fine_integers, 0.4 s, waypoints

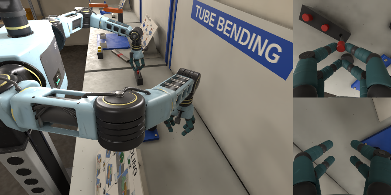R 539 -159 162, 0 0 -100, -86 52 0, 32, tips 18 -24 131, 19 24 131, -19 24 131, -19 -24 131. L 463 402 126, 1 0 -100, 50 -87 0, 9, tips 18 10 130, 19 -15 130, -19 -5 128, -19 5 127. Base. Camera 315 -601 685, 16 77 -62, 98 -20 2
53933,-15889,16174,15423,-27355,-43,3202,1827,-2449,13074,1857,2373,13097,-1857,2415,13113,-1857,-2404,13119,46304,40177,12568,30334,8159,128,897,1846,1044,12956,1857,-1473,13023,-1857,-475,12755,-1857,513,12739,0,0,0

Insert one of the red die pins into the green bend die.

53923,-15889,16184,15429,-27362,-46,3211,1793,-2419,13047,1857,2363,13103,-1857,2407,13119,-1857,-2394,13125,39873,25837,15861,31354,1296,-16,0,1848,-928,11885,1857,1913,10931,-1857,1985,10992,-1857,-1952,11068,-10,-12,-2
